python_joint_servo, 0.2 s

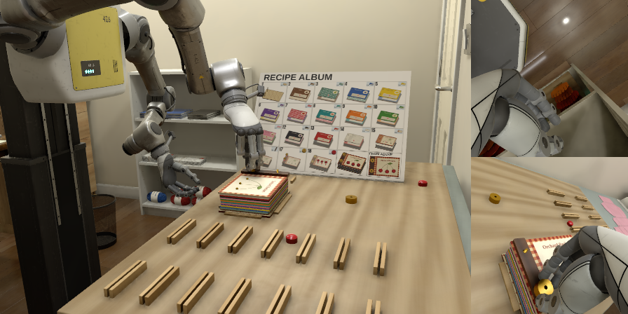R joints 99 26 -114 114 70 -84 162, 575 -45 922, 0 0 -100, 64 -77 0, 16, tips 16 34 134, 26 67 136, 6 65 134, -11 46 60. L joints -14 51 -75 128 -35 -71 -93, 275 232 752, 94 0 -34, 34 1 94, 14, tips 16 -36 134, 25 -66 136, 6 -66 135, -11 -67 131. Torso joints 770. Base. Camera 915 -982 1198, -36 90 -25, 93 37 -4
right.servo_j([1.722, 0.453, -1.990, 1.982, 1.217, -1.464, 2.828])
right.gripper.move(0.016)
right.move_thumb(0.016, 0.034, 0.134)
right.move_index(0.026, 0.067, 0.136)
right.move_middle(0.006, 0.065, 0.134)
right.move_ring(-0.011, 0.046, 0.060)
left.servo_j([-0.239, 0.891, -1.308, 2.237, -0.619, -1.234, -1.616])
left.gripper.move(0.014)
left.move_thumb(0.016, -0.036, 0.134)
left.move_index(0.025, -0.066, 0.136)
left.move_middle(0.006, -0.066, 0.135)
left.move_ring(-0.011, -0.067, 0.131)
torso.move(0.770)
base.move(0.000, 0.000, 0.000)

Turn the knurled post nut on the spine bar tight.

right.servo_j([1.723, 0.457, -1.996, 1.989, 1.194, -1.453, 2.805])
right.gripper.move(0.015)
right.move_thumb(0.016, 0.033, 0.134)
right.move_index(0.026, 0.068, 0.136)
right.move_middle(0.006, 0.066, 0.134)
right.move_ring(-0.011, 0.046, 0.061)
